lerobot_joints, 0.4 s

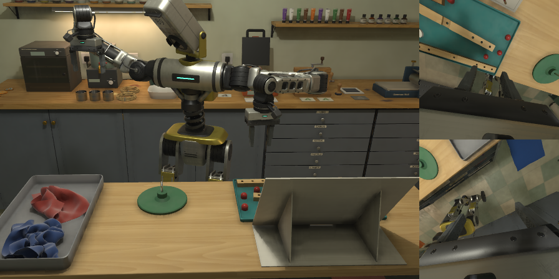R joints 15 112 26 115 -49 114 -143, 251 -353 409, 0 0 -100, 0 -100 0, 110. L joints 116 81 -105 120 -81 97 -117, 346 349 223, 0 -1 -100, 42 -91 1, 52. Torso joints 472. Base. Camera 1553 485 761, -88 -23 -40, -26 97 1
{"right_j1.pos": 15.1, "right_j2.pos": 112.0, "right_j3.pos": 26.1, "right_j4.pos": 115.3, "right_j5.pos": -49.1, "right_j6.pos": 114.4, "right_j7.pos": -143.3, "right_grip.pos": 100, "left_j1.pos": 116.5, "left_j2.pos": 81.0, "left_j3.pos": -105.1, "left_j4.pos": 119.6, "left_j5.pos": -80.8, "left_j6.pos": 97.4, "left_j7.pos": -116.6, "left_grip.pos": 47, "t1.pos": 472.0, "forward.pos": 0.0, "left.pos": 0.0, "turn_left.pos": 0.0}

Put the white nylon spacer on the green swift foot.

{"right_j1.pos": 15.1, "right_j2.pos": 112.1, "right_j3.pos": 26.1, "right_j4.pos": 115.3, "right_j5.pos": -49.1, "right_j6.pos": 114.4, "right_j7.pos": -143.3, "right_grip.pos": 100, "left_j1.pos": 112.3, "left_j2.pos": 97.8, "left_j3.pos": -105.4, "left_j4.pos": 119.2, "left_j5.pos": -89.5, "left_j6.pos": 97.1, "left_j7.pos": -126.7, "left_grip.pos": 47, "t1.pos": 472.0, "forward.pos": 0.0, "left.pos": 0.0, "turn_left.pos": 0.0}
